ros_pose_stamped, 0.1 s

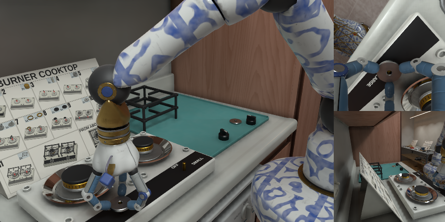R 369 387 69, 0 0 -100, 98 18 0, 39, tips 0 -28 133, 24 14 133, -23 14 133. Base. Camera -45 715 472, 61 -71 -36, -76 -65 -2
pose: {position: {x: 0.3693, y: 0.3868, z: 0.0693}, orientation: {x: 0.642, y: 0.767, z: -0.001, w: 0.001}}
gripper: {position: 0.0387}
thumb: {thumb_x: 0.0000, thumb_y: -0.0280, thumb_z: 0.1326}
index: {index_x: 0.0237, index_y: 0.0137, index_z: 0.1330}
middle: {middle_x: -0.0229, middle_y: 0.0136, middle_z: 0.1329}
base: {forward: 0.0000, left: 0.0000, turn_left: 0.000}

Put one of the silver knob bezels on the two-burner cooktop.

pose: {position: {x: 0.3689, y: 0.3867, z: 0.0556}, orientation: {x: 0.641, y: 0.767, z: -0.001, w: 0.001}}
gripper: {position: 0.0238}
thumb: {thumb_x: 0.0000, thumb_y: -0.0211, thumb_z: 0.1291}
index: {index_x: 0.0156, index_y: 0.0079, index_z: 0.1288}
middle: {middle_x: -0.0158, middle_y: 0.0094, middle_z: 0.1290}
base: {forward: -0.0001, left: -0.0002, turn_left: 0.000}
